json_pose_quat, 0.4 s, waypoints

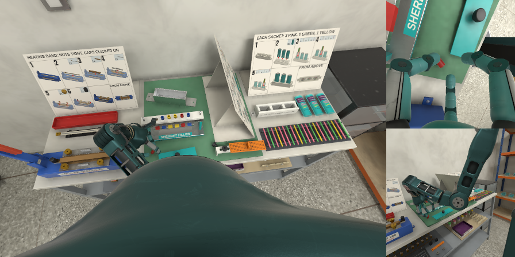R 387 135 59, -17 -36 -92, -98 10 15, 41, tips 0 -29 153, 25 14 152, -25 14 152. Base. Head -7 62. Camera 95 -8 773, 47 -6 -88, -12 -99 0
{"arm": {"position": [0.387, 0.135, 0.059], "rotation": [0.191, 0.666, -0.717, 0.074], "gripper": 0.041, "thumb": [0.000, -0.029, 0.153], "index": [0.025, 0.014, 0.152], "middle": [-0.025, 0.014, 0.152]}, "base": [0.000, 0.000, 0.000], "head": [-0.121, 1.082]}

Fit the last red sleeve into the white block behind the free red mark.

{"arm": {"position": [0.380, 0.145, 0.054], "rotation": [0.048, 0.620, -0.759, 0.195], "gripper": 0.030, "thumb": [0.000, -0.022, 0.152], "index": [0.020, 0.012, 0.151], "middle": [-0.022, 0.012, 0.151]}}
